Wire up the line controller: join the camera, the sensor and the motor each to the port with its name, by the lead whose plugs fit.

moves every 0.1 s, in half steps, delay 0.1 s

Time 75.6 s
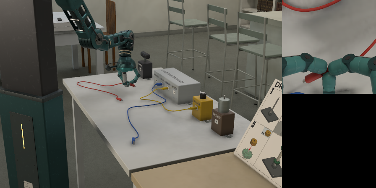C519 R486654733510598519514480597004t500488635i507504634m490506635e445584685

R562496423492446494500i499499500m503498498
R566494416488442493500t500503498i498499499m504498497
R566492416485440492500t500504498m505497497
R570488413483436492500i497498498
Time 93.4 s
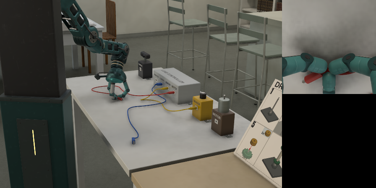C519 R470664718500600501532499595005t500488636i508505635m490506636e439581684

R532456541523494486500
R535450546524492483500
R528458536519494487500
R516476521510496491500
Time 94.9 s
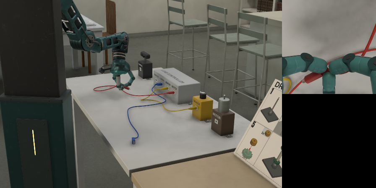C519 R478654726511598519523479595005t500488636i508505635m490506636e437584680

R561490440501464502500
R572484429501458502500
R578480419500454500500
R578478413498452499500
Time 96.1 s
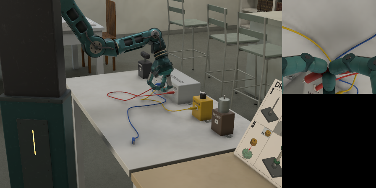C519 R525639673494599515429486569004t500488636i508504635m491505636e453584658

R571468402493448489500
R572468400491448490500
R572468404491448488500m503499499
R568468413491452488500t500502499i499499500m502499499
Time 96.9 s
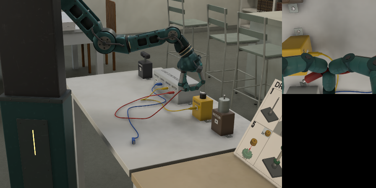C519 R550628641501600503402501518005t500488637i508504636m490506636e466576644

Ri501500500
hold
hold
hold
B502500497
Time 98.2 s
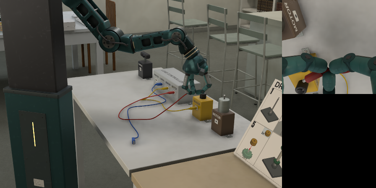C519 R554628627502600502409501541005t500488637i508505636m490506636e474576650

B543497427
B539497433
B534498443
R499500498 B527498456
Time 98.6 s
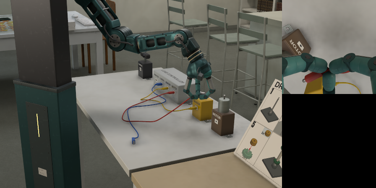C519 R556628615503600502418501557005t500488637i508505636m490506636e480576652

B519499470
R498500499 B509499486
R498498501
hold
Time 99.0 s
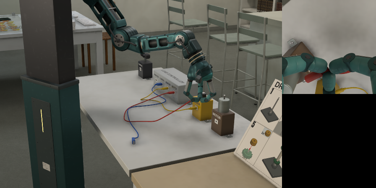C519 R556628609503600502424501565005t500488637i508505636m490506636e484576654

hold
hold
Ri499500500
hold
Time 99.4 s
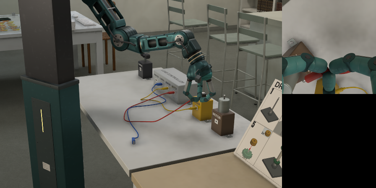C519 R555628610503600502424501565005t500488637i508505636m490506636e484576654

hold
hold
B500500500
R500506500e500506500
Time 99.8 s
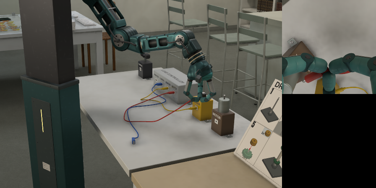C519 R556628610503600502424501565005t500488637i508505636m490506636e484576654

R501520502m501499500e500520500
R501538502e500536500
R500550500e500544500
R500554500e500546500
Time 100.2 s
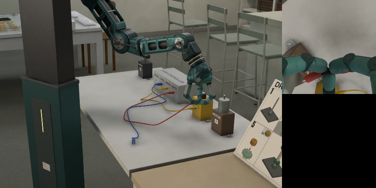C519 R556633610503600502424501565005t500488637i508505636m490506637e484583654

R499548498e500544500
R500538500e500544500
R500522500e500538500
hold
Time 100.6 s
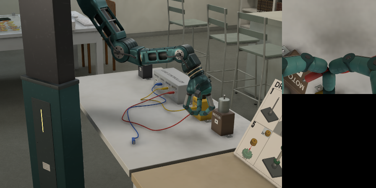C519 R556642610503600502424501565005t500488637i508505636m490506637e484590654

R500500500
hold
hold
hold
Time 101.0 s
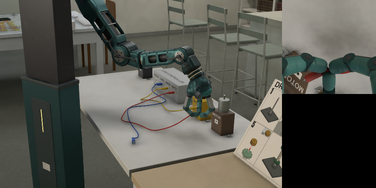C519 R556643610503600502424501565005t500488637i508505636m490506637e484592654

R501522502
R502544506498502501500
R513544509498500501500
R523530510500498500500
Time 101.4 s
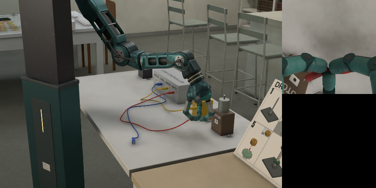C519 R557650611502600501424501565005t500488637i508505636m490506637e484592655

R519512507
hold
R500500500
hold
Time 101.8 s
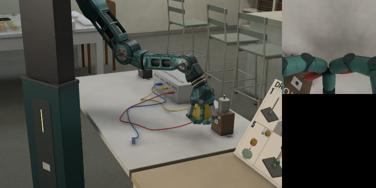C519 R559651612502600501424501565005t500488637i508505636m490506637e486591654

hold
hold
hold
R502500499
hold
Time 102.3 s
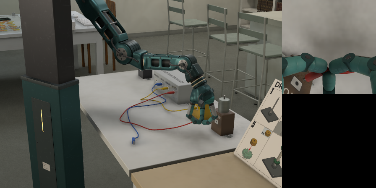C519 R559652611503600501424501565005t500488637i508505636m490506637e486591654

R502498499
hold
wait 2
R508506506501500496500
R516510512502500493500
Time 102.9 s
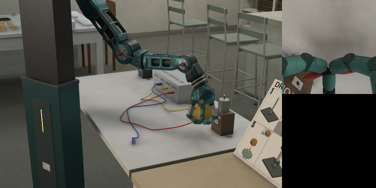C519 R560651611503600501424501565005t500488637i508505636m490506637e486590654

R514510513502500493500
R513506509502500493500
hold
Rt500501500
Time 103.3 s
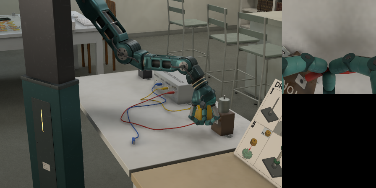C519 R563653614508600503424504565005t500488637i508505636m490506637e487590655

hold
hold
R501502504
R504504507
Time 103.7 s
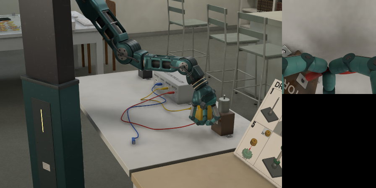C519 R563653614508600503424504565005t500488637i508505636m490506637e487590655

R506504507
R507502504
R509502504
R509500504
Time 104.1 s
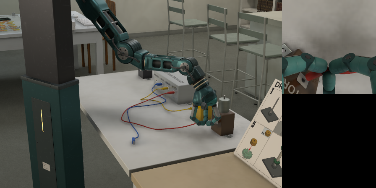C519 R564654615508600503424504565005t500488637i508505636m490506637e488589655

R507500504
hold
hold
hold
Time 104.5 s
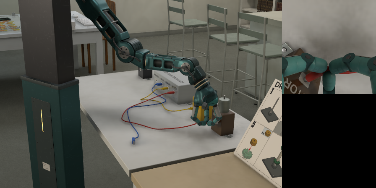C519 R565654615508600503424504565005t500488637i508505636m490506637e488589655

R509498504
R515496508
R519494509
R520494511
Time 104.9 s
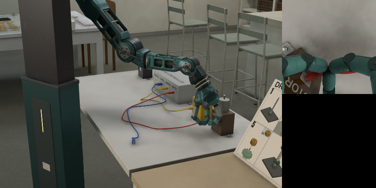C519 R565654616507600503424504565005t500488637i508505637m491505637e489589655

R524494512
R526496514
hold
hold
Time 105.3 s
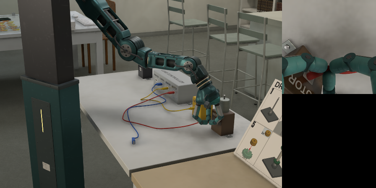C519 R566654616507600503424503565005t500488637i509505637m491505637e491587655

hold
R512496505
R503496503
R499498502
